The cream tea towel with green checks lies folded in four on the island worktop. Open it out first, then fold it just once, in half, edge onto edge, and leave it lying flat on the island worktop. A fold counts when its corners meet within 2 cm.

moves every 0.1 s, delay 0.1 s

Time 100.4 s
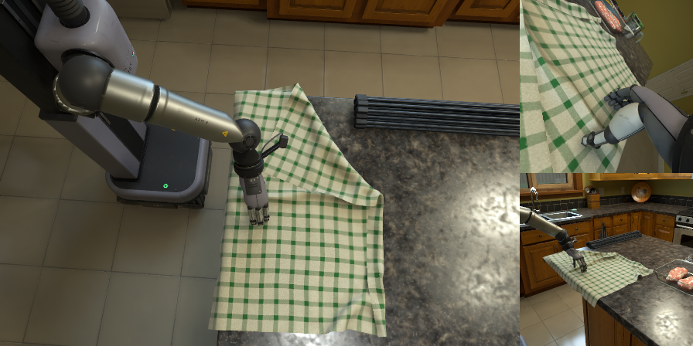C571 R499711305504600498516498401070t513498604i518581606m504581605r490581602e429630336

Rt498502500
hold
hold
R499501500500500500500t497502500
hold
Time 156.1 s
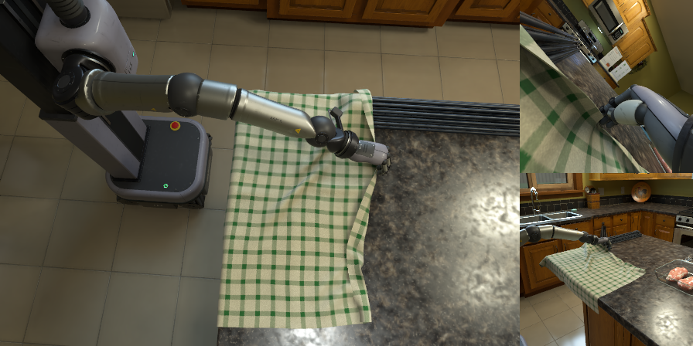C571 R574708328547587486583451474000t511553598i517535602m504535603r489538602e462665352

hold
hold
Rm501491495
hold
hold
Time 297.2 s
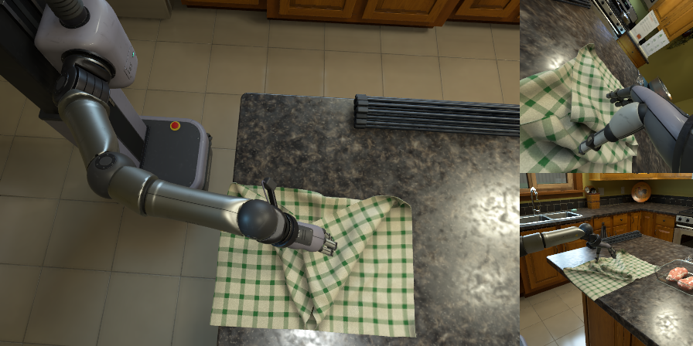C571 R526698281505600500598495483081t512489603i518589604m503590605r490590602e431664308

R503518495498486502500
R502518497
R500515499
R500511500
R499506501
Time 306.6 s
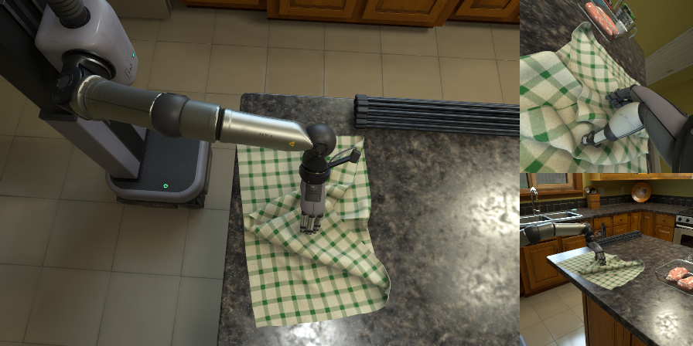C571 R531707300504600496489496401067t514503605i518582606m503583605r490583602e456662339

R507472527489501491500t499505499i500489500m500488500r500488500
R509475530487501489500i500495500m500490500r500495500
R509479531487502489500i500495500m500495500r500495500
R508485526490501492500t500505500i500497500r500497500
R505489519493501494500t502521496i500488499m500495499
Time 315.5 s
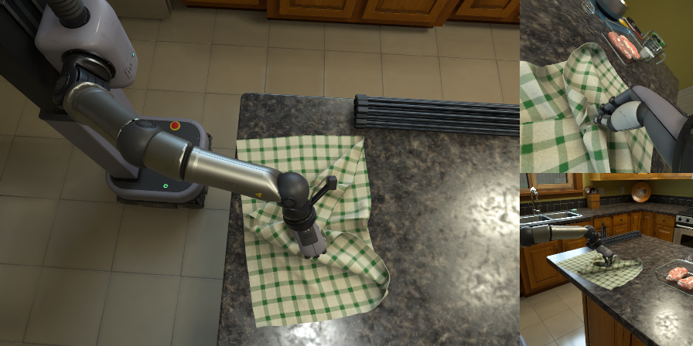C571 R531706281515598510531505405000t514532605i518543605m504545607r489542602e444658322

Rt499486501i499517500m499513499r501508499
Rt500492501i500508500m500506500r501505500
Rt500497500i500501499m500502500
hold
Rt500501500
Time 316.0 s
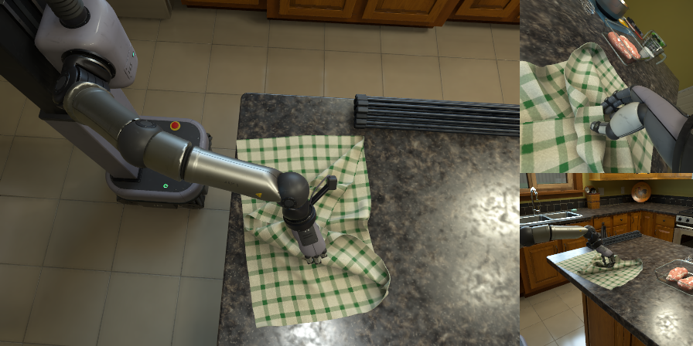C571 R531706281515598510531505405026t513520605i517559605m503558605r490557602e444658322

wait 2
R499494500t500497500i500502500m500503500r500503500
R499489500
R498480500
R498474502500501500500t500496500i500504500m500503500r500504500
R498472507496503500500m500503500
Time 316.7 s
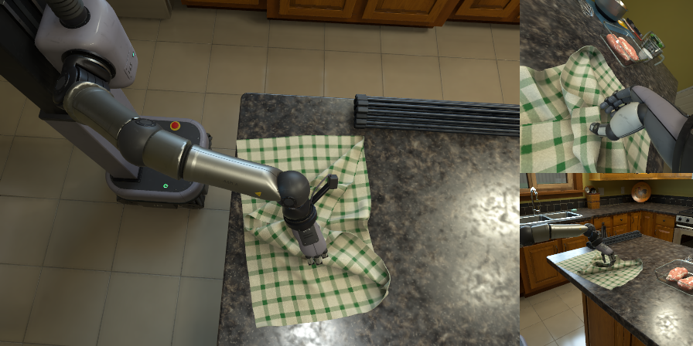C571 R530702281515598510531505405030t513518605i517560605m503561605r490561602e444658322

R498475514491506501500
R497480520487508501500
R497485523486508501500e499481514
R497490520488507501500e500486512
R498494515491505501500
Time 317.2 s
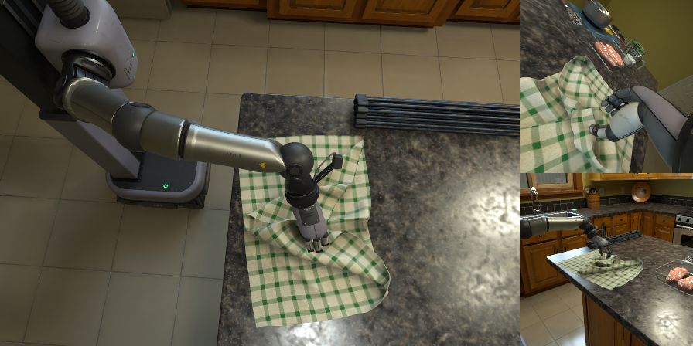C571 R530694286514599495522492403035t512515605i517563605m503564605r490564602e443651327

R498496509
R499498505497502500500
R499498502499501500500
R499499501
hold
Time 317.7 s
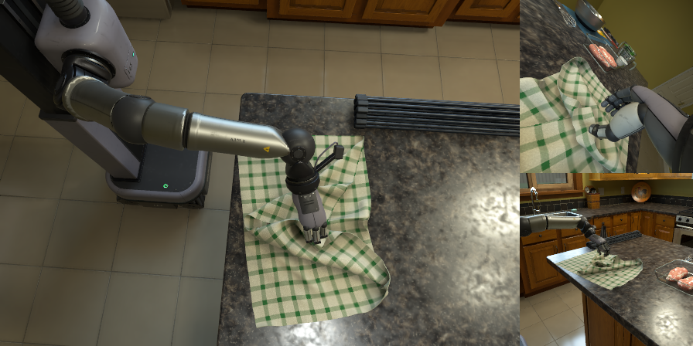C571 R529693289513598488518486403035t512515605i517563605m503564605r490564602e444648329

hold
R500500502498502498500
R501501503496505495500
R503503504493509492500
R504504505491512490500
R505505505490515488500
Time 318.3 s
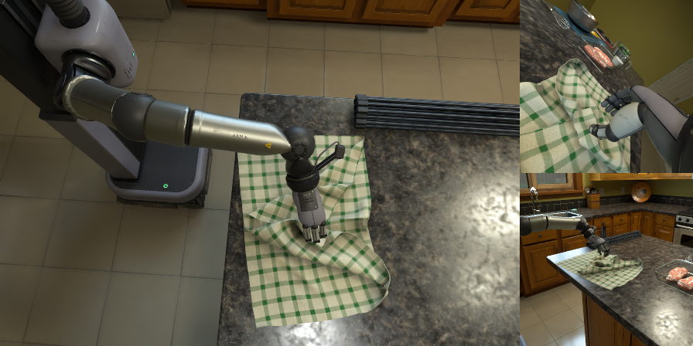C571 R530694289518597482511480403035t512515605i517563605m503564605r490564602e444648330

R506506506489516487500
R506506506489516486500
R506506506488515487500
R506506505488515487500
R506506505488515487500
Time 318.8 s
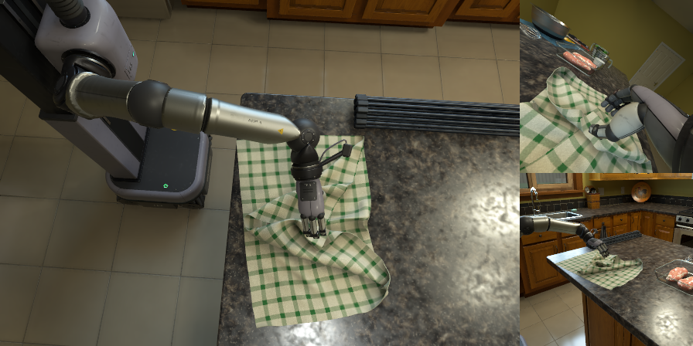C571 R533696290529588463485466407036t512515605i517563605m503564605r490564602e450649338

R506507505489516487500
R505509504490515488500
R504514502493510491500
R501518499
R498517495498502498500
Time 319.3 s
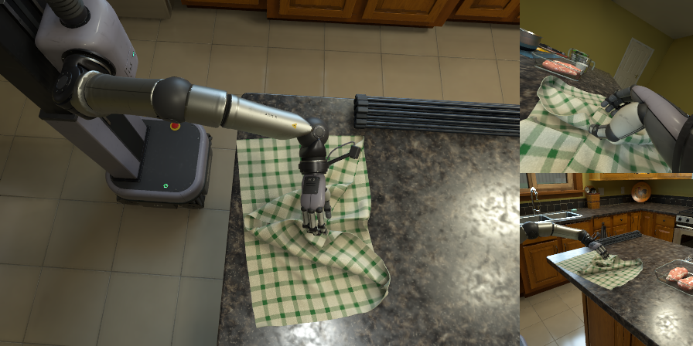C571 R536701291533577445461458418036t512515605i517563605m503564605r490564602e457658345

R496513491
R494507487
R492503485e496499488
R492500486
R494499489
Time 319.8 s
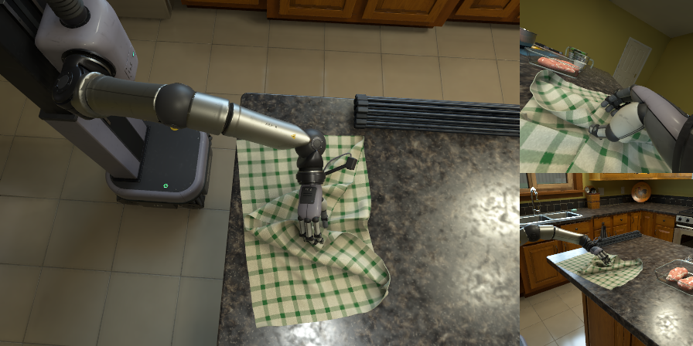C571 R534705286533576444460458419036t512515605i517563605m503564605r490564602e458661343

R496498494
hold
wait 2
R499499501
R499499501502499501500
R499498501506499502500
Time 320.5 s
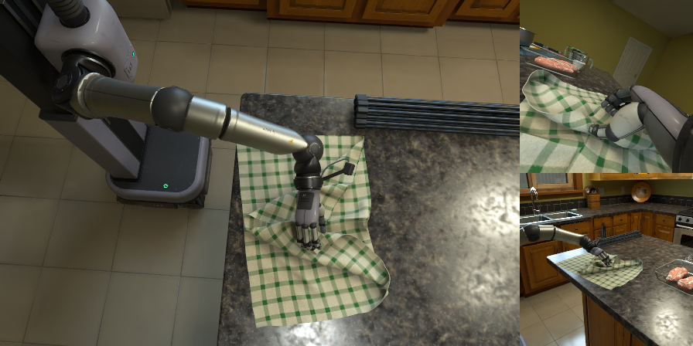C571 R533705283533576444460458419036t512515605i517563605m503564605r490564602e457660341

R499496502512498503500
R499495502517497505500
R499495502520496506500
R499495501522496506500
R500497501520496506500
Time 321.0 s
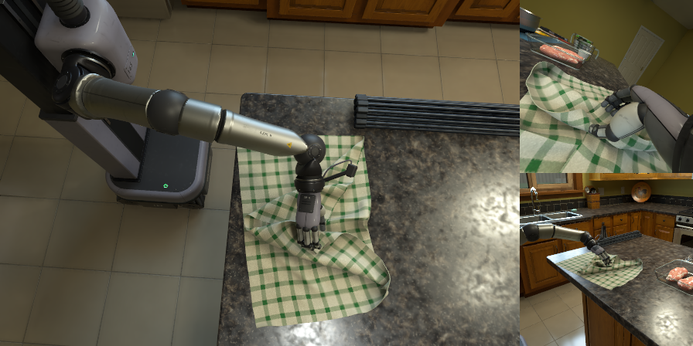C571 R533705284530586459464470411036t512515605i517563605m503564605r490564602e455659338

R500501501515497504500
R499506503510498503500
R499508505
R500507509
R501505514
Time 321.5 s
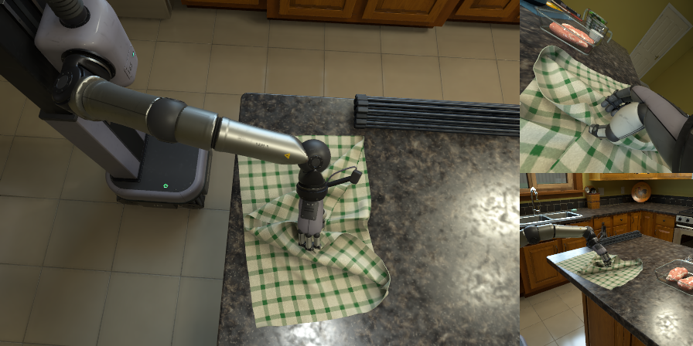C571 R533706285526594479469487406036t512515605i517563605m503564605r490564602e455661336

R502502519
R502500521
R501499521
R501499521
R501499521
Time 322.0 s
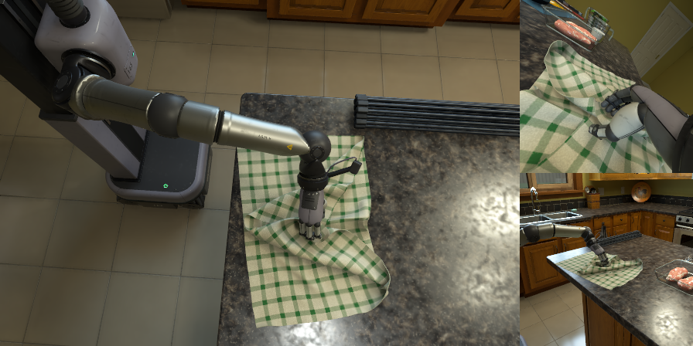C571 R534708292526594479469488406036t512515605i517563605m503564605r490564602e455660338

R501499519
R501499515
R500499510
hold
hold
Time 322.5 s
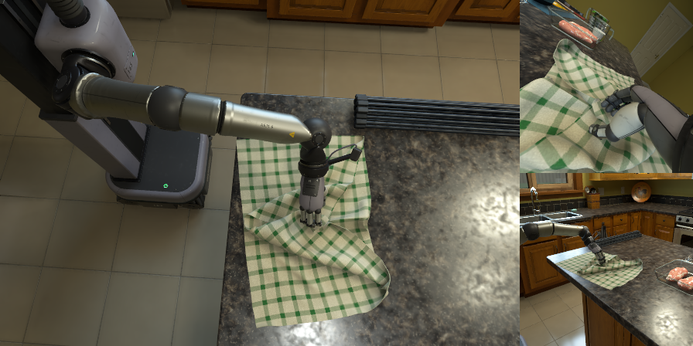C571 R535708299526594479469488406036t512515605i517563605m503564605r490564602e456658340

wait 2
R500500500498500500500t500502500r500497500
R500501499496500501500t501509499i500496500m500498500r500494500
R500501499494500502500t500504500i500497500m500497500r500496500e504508502
R500500499493500502500t500505500i500496500m500495500r500495500
R500500499493500502500i500496500m500495500
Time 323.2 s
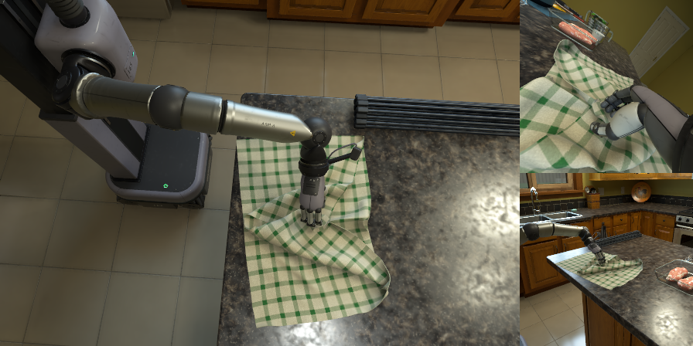C571 R535708298525594476469484406028t513521604i517561605m503562605r490560603e456659341

R499499498493500502500t500503500m500495500r500495500
R499499498493500502500t500504500i500496500m500495500
R499499498492500503500t500504500i500496500m500495500r500495500
R498498499492500503500t500504500i500496500m500495500
R498498500493500502500t500504500i500496500m500495500r500495500
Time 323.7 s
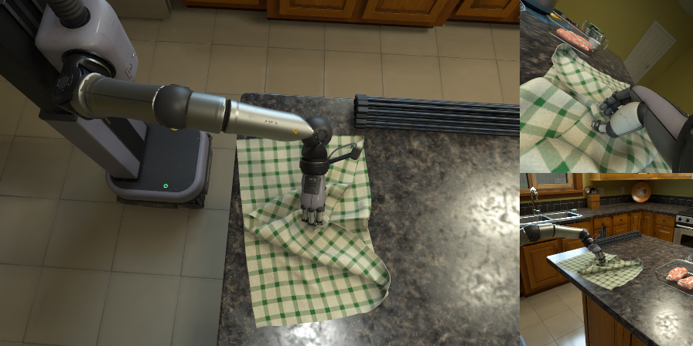C571 R535709297522592467470474408018t513524604i517556605m503555605r490554603e458661343

R497497502494500502500t500504500i500496500m500495500
R497497503494500502500t500504500i500496500m500495500r500494500
R498497504t500504500i500496500m500495500r500494500
R499497505497500501500t499504500i500496500m500495500r500494499
R499496504499500500500t499505500i500496500m500495500r500494499
